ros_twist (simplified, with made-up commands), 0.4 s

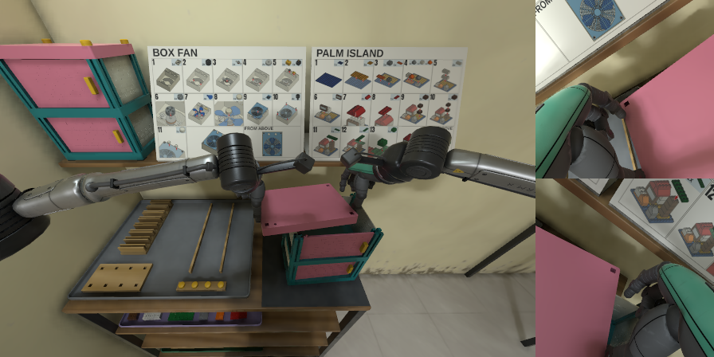R 426 -256 1093, 0 6 -100, 100 -9 0, 43, tips 18 7 125, 15 87 125, 6 43 74, -10 40 66, -21 39 60. L 423 -18 1096, 1 -7 -100, -100 1 -1, 45, tips 14 -6 124, 16 -88 126, 6 -44 74, -10 -40 66, -22 -39 60. Base. Head -6 36. Camera 100 -9 1427, 79 -9 -61, -11 -99 0

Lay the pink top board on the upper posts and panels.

right_twist: {linear: {x: -0.007, y: -0.082, z: -0.002}, angular: {x: 0.00, y: 0.00, z: 0.00}}
right_gripper: {position: 0.047}
right_thumb: {thumb_x: -0.003, thumb_y: -0.003, thumb_z: -0.002}
right_index: {index_x: 0.000, index_y: 0.000, index_z: 0.000}
right_middle: {middle_x: 0.000, middle_y: 0.000, middle_z: 0.000}
right_ring: {ring_x: 0.000, ring_y: 0.000, ring_z: 0.000}
right_little: {little_x: 0.000, little_y: 0.000, little_z: 0.000}
left_twist: {linear: {x: -0.011, y: -0.068, z: -0.002}, angular: {x: 0.00, y: 0.00, z: 0.00}}
left_gripper: {position: 0.042}
left_thumb: {thumb_x: 0.000, thumb_y: 0.000, thumb_z: 0.000}
left_index: {index_x: -0.004, index_y: 0.003, index_z: -0.001}
left_middle: {middle_x: 0.000, middle_y: 0.000, middle_z: 0.000}
left_ring: {ring_x: 0.000, ring_y: 0.000, ring_z: 0.000}
left_little: {little_x: 0.000, little_y: 0.000, little_z: 0.000}
cmd_vel: {linear: {x: 0.000, y: 0.000}, angular: {z: 0.000}}
head: {pan: 0.00, tilt: 0.00}
